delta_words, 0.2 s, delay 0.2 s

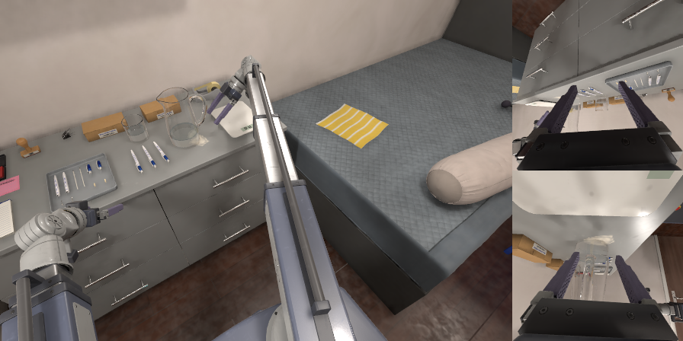R -170 625 857, -64 69 -34, 47 -1 -88, 70. L -439 628 418, -8 71 70, -99 0 -11, 80. Camera 712, 0 74 67, 100 0 0

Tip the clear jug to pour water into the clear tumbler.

R right 37 away 9 tipaway 0 open 10 L right 0 tipaway 0
